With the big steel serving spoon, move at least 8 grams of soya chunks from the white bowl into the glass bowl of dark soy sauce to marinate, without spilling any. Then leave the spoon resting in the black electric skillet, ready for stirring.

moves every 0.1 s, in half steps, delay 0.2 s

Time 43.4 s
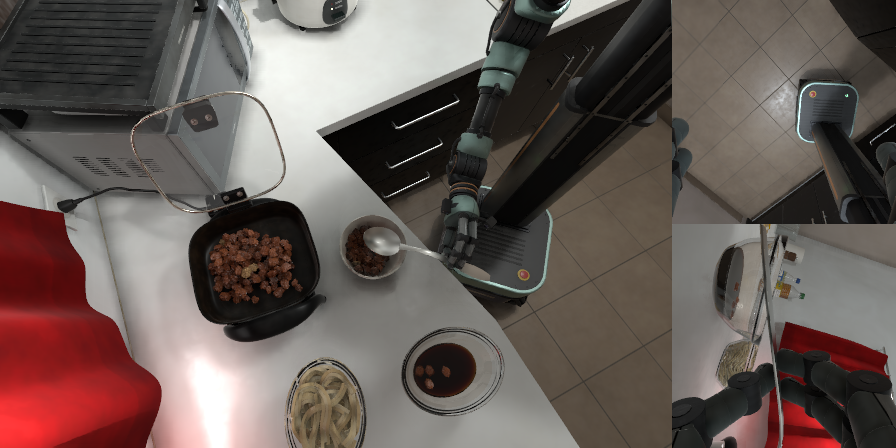C567 R552679301475495403533406496000t500488644i512502643m488503645e590635418 L711596284500600500405500532126t500575645i512426647m488426647e777524326

R501492506499498497500
R503486511500494493500
R506472520501488484500
R507460528501484475500
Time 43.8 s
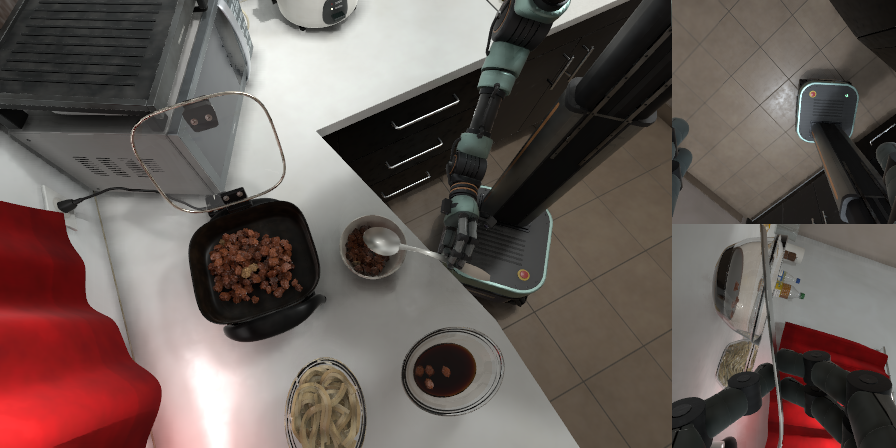C567 R552678302476495403532405497000t500488644i512502643m488503645e589635420 L711596284500600500405500532126t500575645i512426647m488426647e777524326

R505450534501480468500
R502446534499478467500
R500446535499478467500
R493446534499478467500
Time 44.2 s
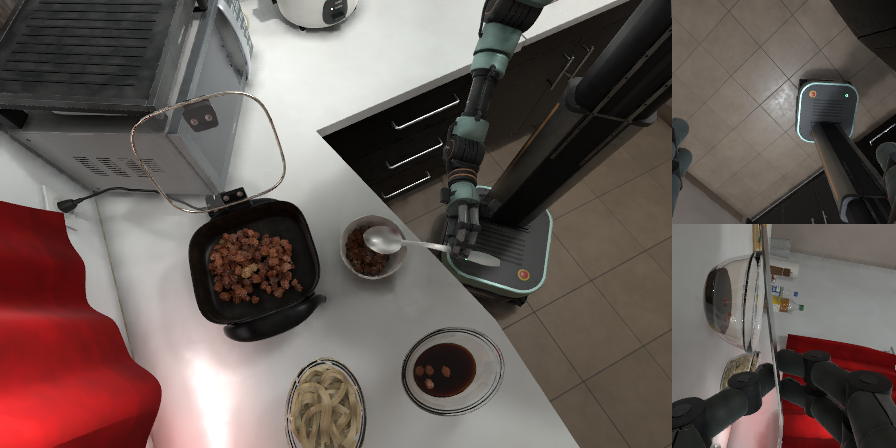C567 R553670307488500401514401498000t500488644i512502643m488503645e580627431 L711596284500600500405500532126t500575645i512426647m488426647e777524326

R487448532499478467500
R483448532500478465500
R479450530499478467500
R475450529499478467500
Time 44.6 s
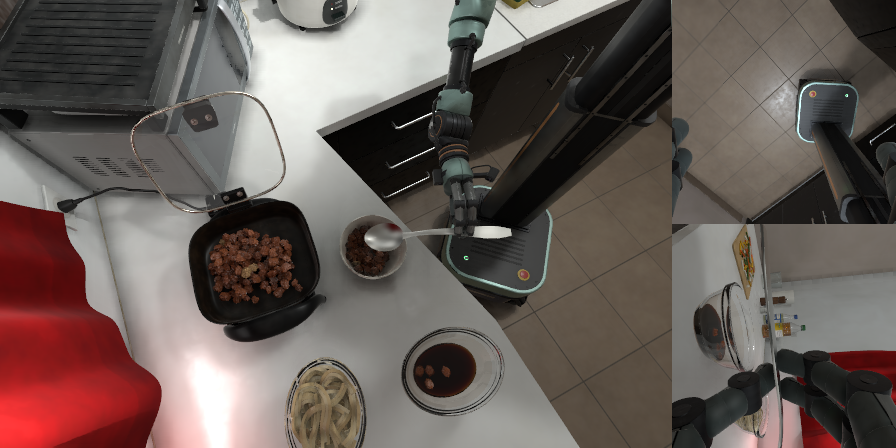C567 R552659314504502400490401498000t500488644i512502643m488503645e561613438 L711596285500600500405500532126t500575645i512426647m488426647e777524326

R471452529499480467500
R466454528499480467500
R460456527498478466500
R456458525498478466500
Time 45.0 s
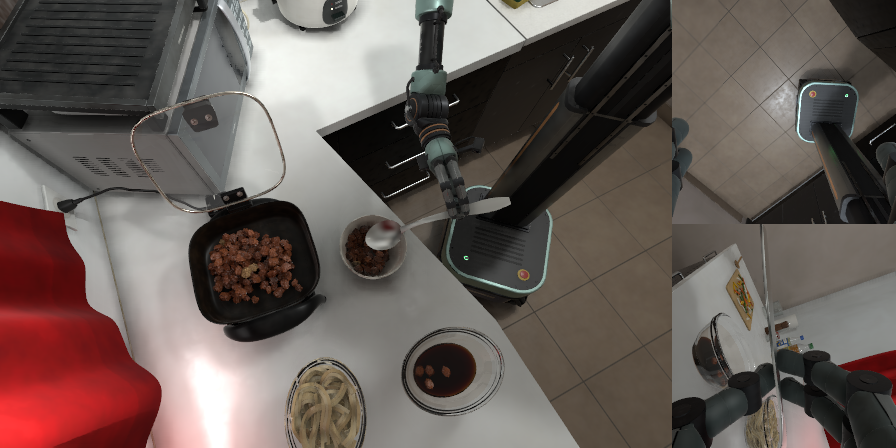C567 R547650320520500402467406494000t500488644i512502643m488503645e541594435 L711596285500600500405500532126t500575645i512426647m488426647e777524326

R454462521499480467500
R452464520499480467500
R453466518500480465500
R458468514503484464500
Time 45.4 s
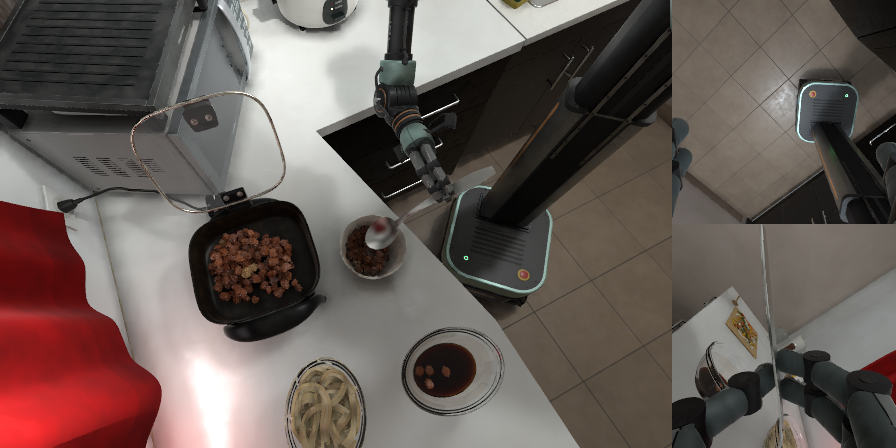C567 R538642324534494406446417486000t500488644i512502643m488503645e530583427 L711596284500600500405500532126t500575645i512426647m488426647e777524326

R463470510506488464500
R469474504509490463500
R471478501510492461500
R472482499511494462500
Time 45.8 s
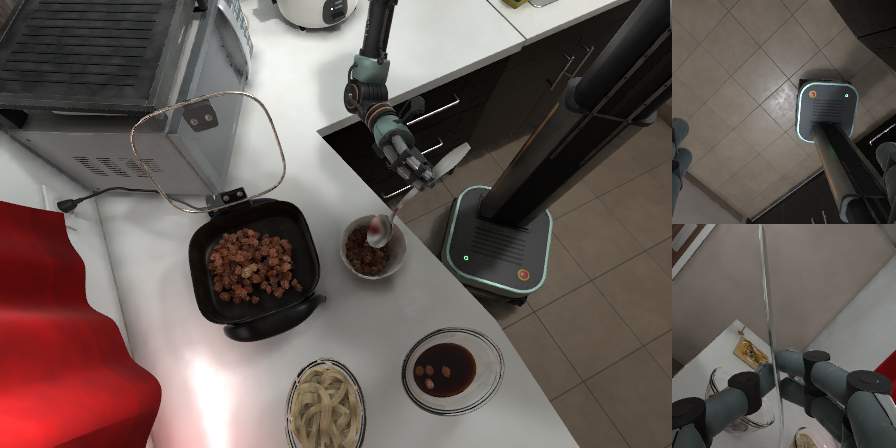C567 R529636327542487410429434477000t500488644i512502643m488503645e528581424 L711596284500600500405500532126t500575645i512426647m488426647e777524326

R471486498511494462500
R471490498511494462500
R469494497510494461500
R472500497509494466500
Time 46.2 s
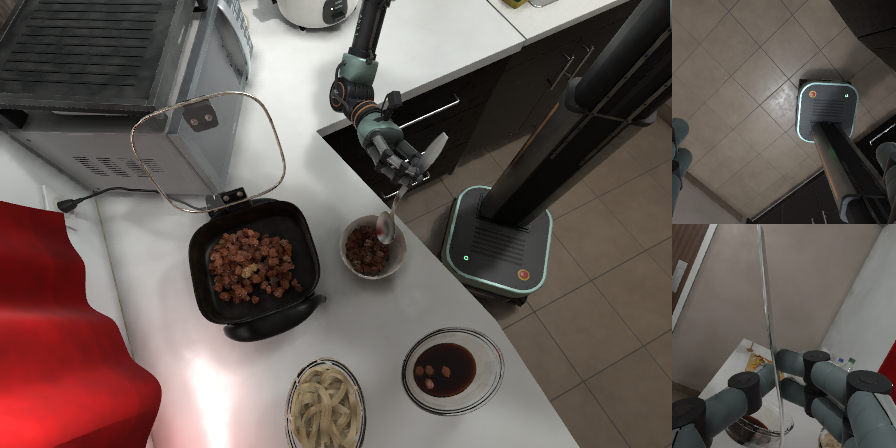C567 R523632326542483411415457468000t500488644i512502643m488503645e529585424 L711596284500600500405500532126t500575645i512426647m488426647e777524326

R480502497509496475500
R488500500505498484500
R496498500502500492500
hold
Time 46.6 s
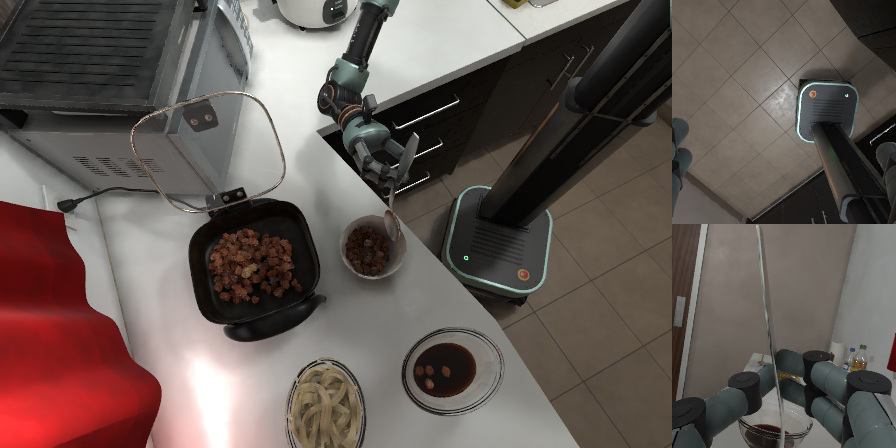C567 R517632325542480411410479462000t500488644i512501643m488503645e532592423 L711596285500600500405500532126t500575645i512426647m488426647e777524326

hold
hold
hold
hold
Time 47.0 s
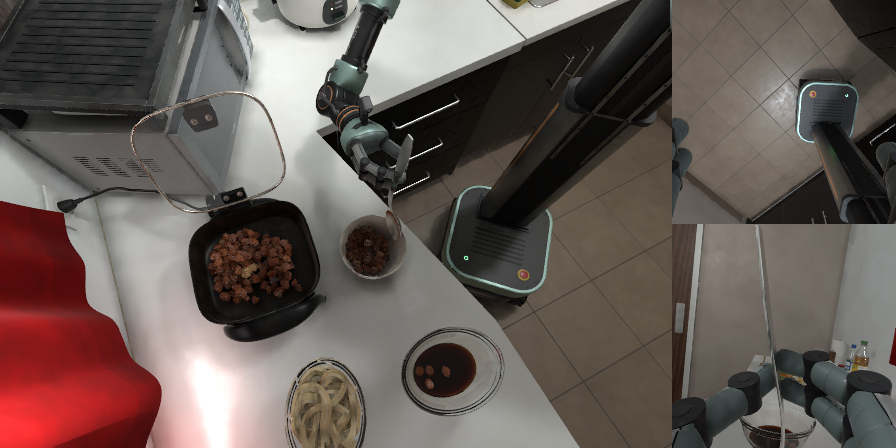C567 R517633325541480411409481462000t500488644i512501643m488503645e532593423 L711596284500600500405500532126t500575645i512426647m488426647e777524326

Ri500483490m500489495
R505498503500498500500
hold
hold
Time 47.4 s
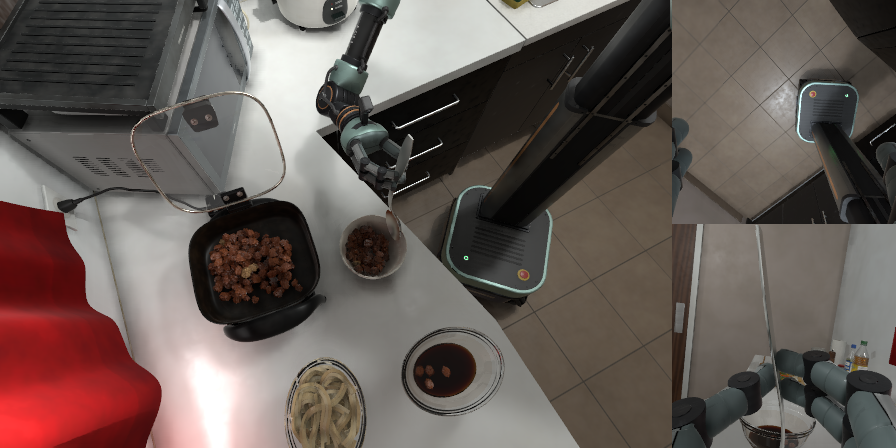C567 R517633325541480411409481462000t500488644i512501643m488503645e532593423 L711596284500600500405500532126t500575645i512426647m488426647e777524326

R501496503
hold
R503504502
R507516504499502502500
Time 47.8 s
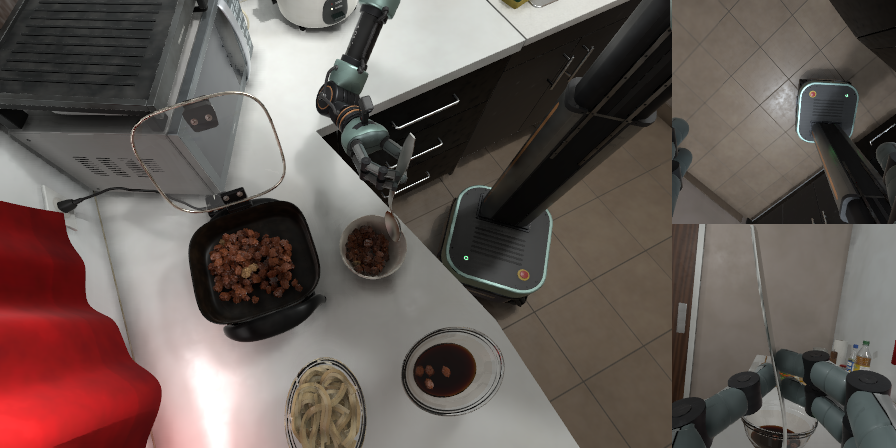C567 R517632325542480411410481462000t500488644i512501643m488503646e532592423 L711596284500600500405500532126t500575645i512426647m488426647e777524326

R510538506498502503500
R516568512496504507500m500488494
R519586512493504515500
R515584507491502523500
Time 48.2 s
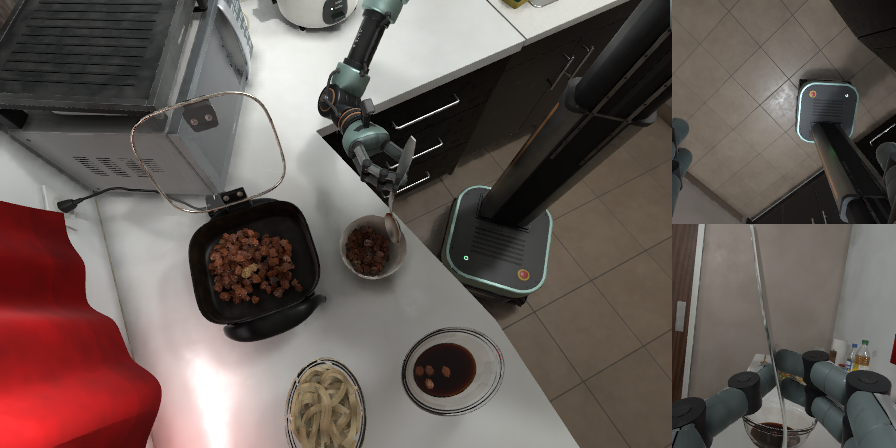C567 R518638326541480411410479463000t500488644i512501643m488503646e538603423 L711596284500600500405500532126t500575645i512426647m488426647e777524326

R512570503488500528500
R511548502487500532500
R513532506487502537500
R520524513489504538500
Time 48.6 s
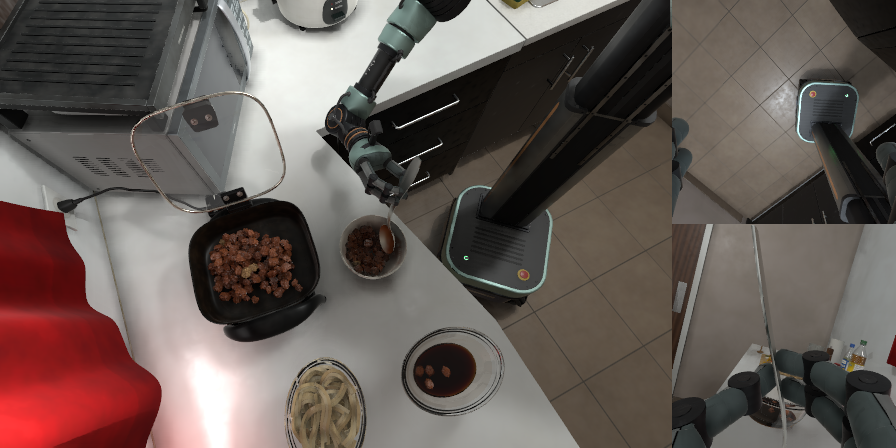C567 R521654327543479412414462466000t500488644i512501643m488503646e545617415 L711596285500600500405500532126t500575645i512426647m488426647e777524326

R527524517488504539500
R532526517488502539500
R534530514488504539500
R532532508487504537500
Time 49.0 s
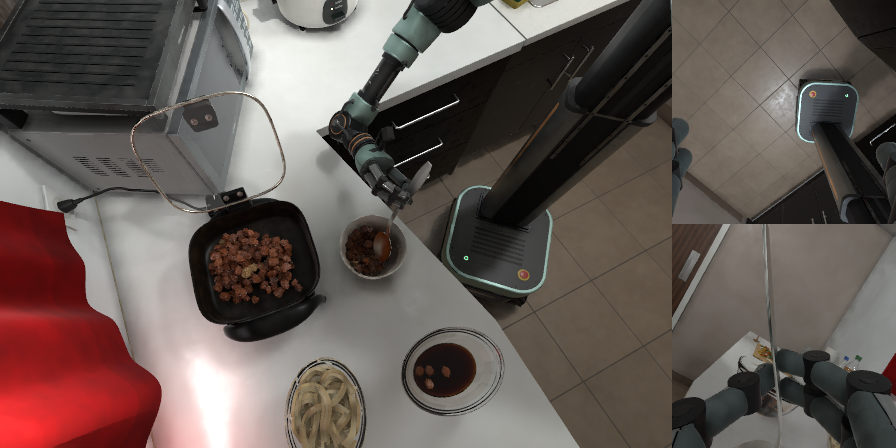C567 R526660329547483413427438473000t500488644i512502643m488502645e547618416 L711596285500600500405500532126t500575645i512426647m488426647e777524326

R534534502487504537500
R533536497486504538500
R532538494488504539500
R529540492486504538500
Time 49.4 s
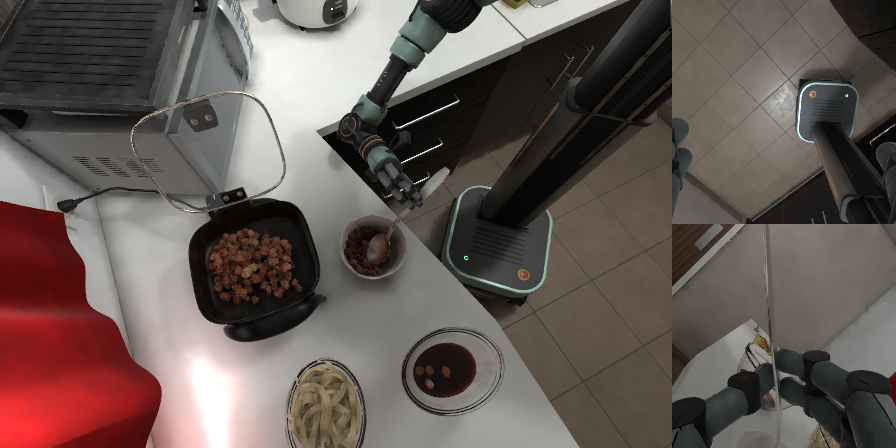C567 R533667330548487413445419481000t500488644i512502643m488502645e551621417 L711596284500600500405500532126t500575645i512426647m488426647e777524326

R526536495486504538500
R528528501484502537500
R530522509485502536500
R533516518482500536500
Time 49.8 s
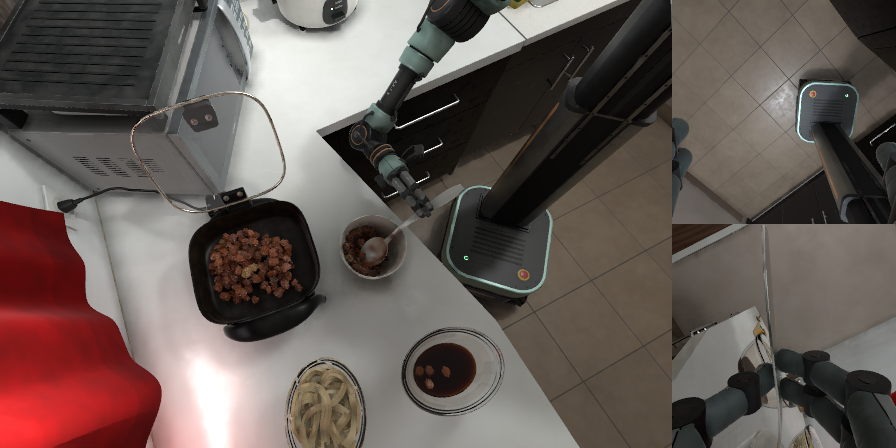C567 R539675329548491413468405492000t500488644i512502643m488502645e555624415 L711596284500600500405500532126t500575645i512426647m488426647e777524326

R533510523482500536500
R531510522482500536500
R523514516482500536500
R513520510482498536500t500516492m500491495
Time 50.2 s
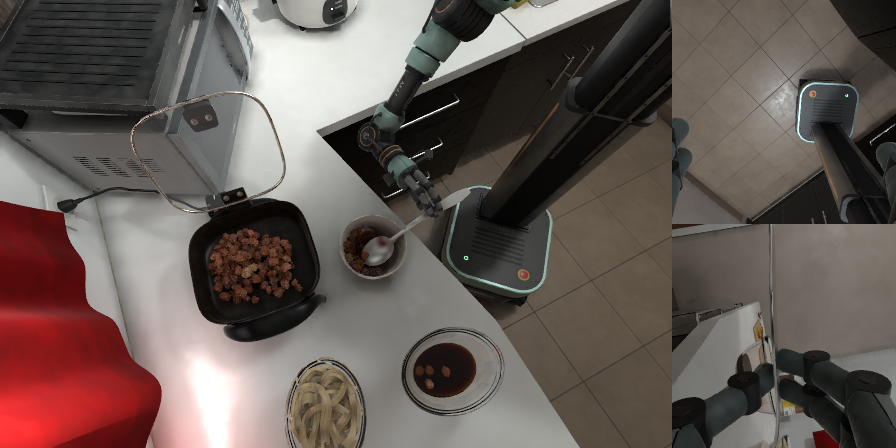C567 R545679332550493414493400504000t500488644i512502644m488502645e558625418 L711596284500600500405500532126t500575645i512426647m488426647e777524326

R502520504482498536500
R494512499483500534500
R489502498487500529500
R491496499493500519500
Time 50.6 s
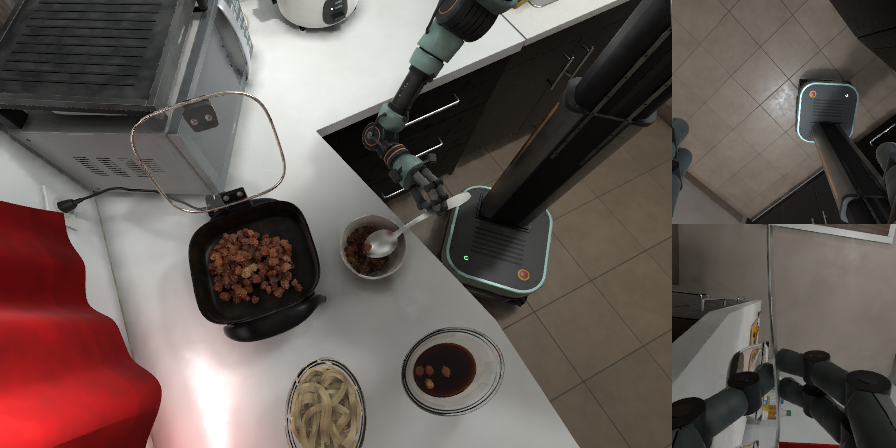C567 R547683334552495415519403517000t500488644i512502644m488502645e558626416 L711596285500600500405500532126t500575645i512426647m488426647e777524326

R496494500495500511500
hold
hold
hold
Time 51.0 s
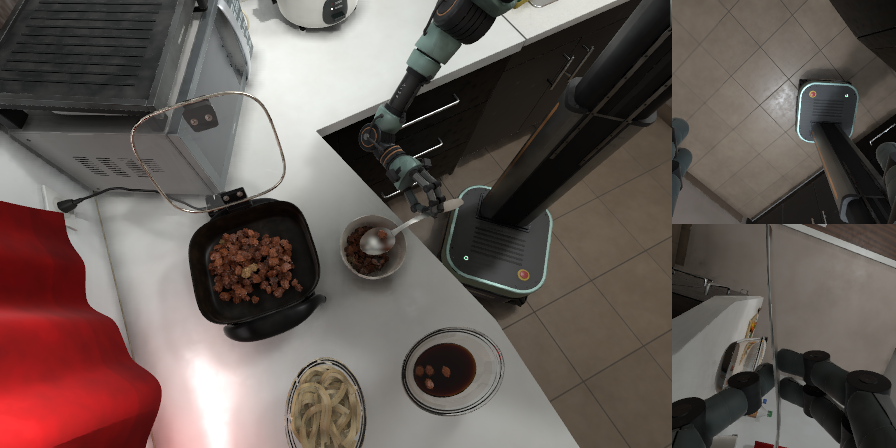C567 R546683333552497415530407522000t500488644i512502644m488502645e557626416 L711596284500600500405500532126t500575645i512426647m488426647e777524326

hold
hold
R505494496500502500500
R510492487
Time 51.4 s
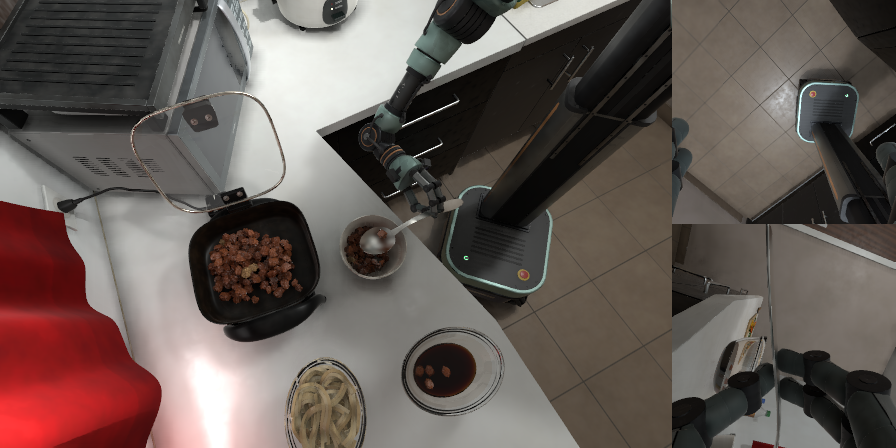C567 R546682333552497415530407522000t500488644i512502644m488502645e557626416 L711596284500600500405500532126t500575645i512426647m488426647e777524326

R518486471500504500500
R526480457500506500500
R533476447500508500500
R532478444502506501500
